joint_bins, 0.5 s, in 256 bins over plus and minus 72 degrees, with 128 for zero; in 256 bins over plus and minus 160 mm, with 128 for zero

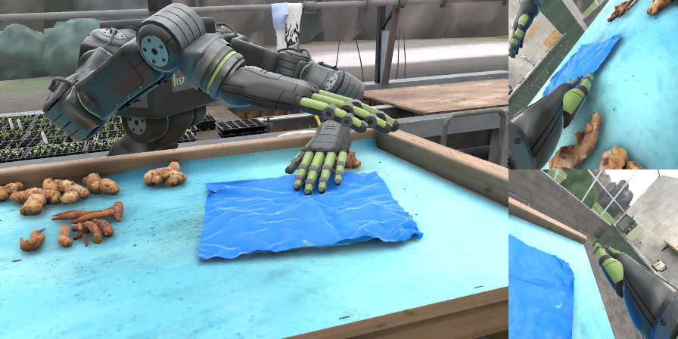R joints 65 54 -29 59 -102 63 153, 640 -484 1018, 30 7 -95, 92 25 31, 30, tips 55 104 74, 26 144 97, 4 153 102, -18 145 97, -40 123 85. L joints 76 -12 -79 38 104 -52 -49, 545 -210 871, 2 -17 -99, -8 98 -17, 30, tips 55 -104 74, 27 -144 97, 3 -154 101, -18 -145 97, -40 -123 85. Torso joints 376. Camera 843 -971 1181, -48 82 -31, 87 49 -5

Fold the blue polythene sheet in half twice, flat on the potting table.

128 128 128 128 128 128 128 78 128 128 128 128 128 128 128 128 128 128 128 128 128 128 128 128 128 128 128 128 128 127 40 128 128 128 128 128 128 128 129 128 128 128 128 128 128 128 128
